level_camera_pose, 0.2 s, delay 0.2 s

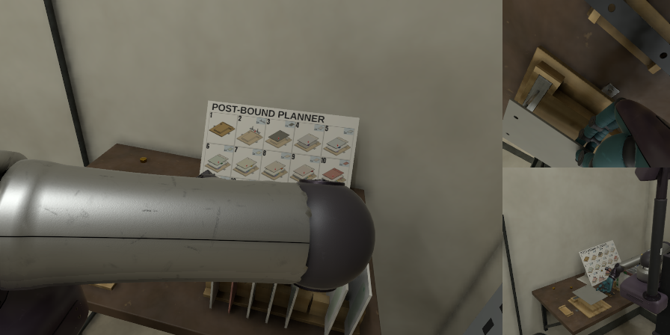R -249 501 548, -97 5 24, 4 100 -5, 0, tips 14 40 123, 22 52 125, 5 52 125, -10 43 56, -22 42 51. Base. Camera 592, 4 53 84, 100 -7 0
R438625387403505524504600495000t500500500i500500500m500500500r500500500l500500500 B500500500

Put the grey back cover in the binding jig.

R438627387403505524504600495000t502521491i498488495m500489494l501500500
